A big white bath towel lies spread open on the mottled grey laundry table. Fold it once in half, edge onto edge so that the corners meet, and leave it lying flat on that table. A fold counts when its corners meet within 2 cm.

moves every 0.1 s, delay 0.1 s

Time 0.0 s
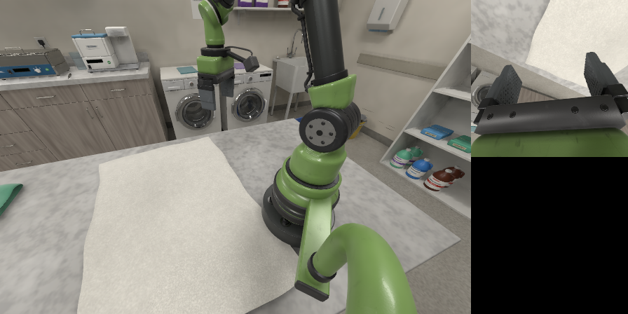C539 R488546367500600499458500409094

hold
R495503498500504500500
R487509494500510500500
R473518487500521500500
R459527480500533500500
R450534471500541500500
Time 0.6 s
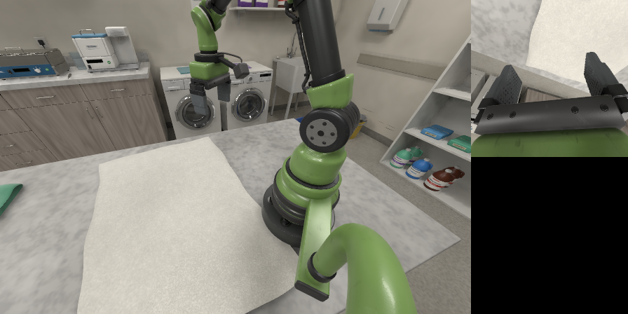C539 R483550364500600500445500417094

R446539464500546500497
R448541458500546501500
R452542454500547501500
R457543449500546501500
R462544446500545501500
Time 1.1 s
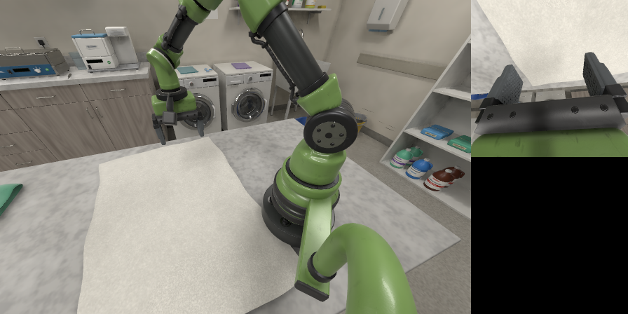C539 R461566348501600500405501468091

R468545442500544501500
R474545440500544502500
R481545439499544502500
R487545439499543501500
R492545446499537501500
